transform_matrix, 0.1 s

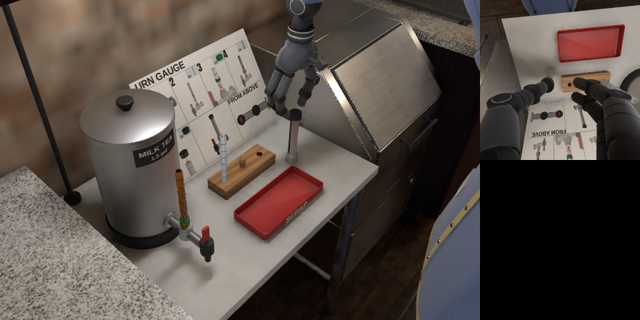R 579 -178 214, 2 4 -100, 44 90 5, 46, tips 0 -35 177, 15 33 178, -15 33 178. Camera 264 761 891, 33 -67 -66, -90 -44 -1
matrix: -0.898 0.440 0.022 0.579 0.440 0.897 0.040 -0.178 -0.003 0.046 -0.999 0.214; gripper: 0.046; thumb: 0.000 -0.035 0.177; index: 0.015 0.033 0.178; middle: -0.015 0.033 0.178

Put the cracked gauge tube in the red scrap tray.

matrix: -0.906 0.422 0.020 0.594 0.423 0.905 0.041 -0.128 -0.001 0.046 -0.999 0.227; gripper: 0.047; index: 0.015 0.034 0.178; middle: -0.015 0.034 0.178
